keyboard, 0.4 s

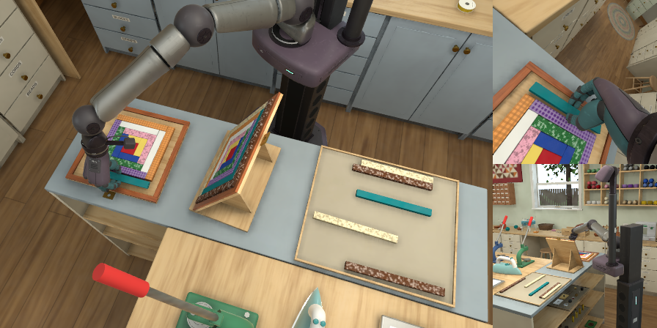R -380 982 453, 7 96 29, -23 29 -93, 17, tips 15 28 125, 24 60 126, 6 59 126, -10 42 59, -22 41 54. Base. Camera 1894, 1 89 45, 100 -1 0

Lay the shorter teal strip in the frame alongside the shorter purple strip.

> d2 w4 x15 thumb -1 -2 0 index 1 2 0 middle -1 1 1
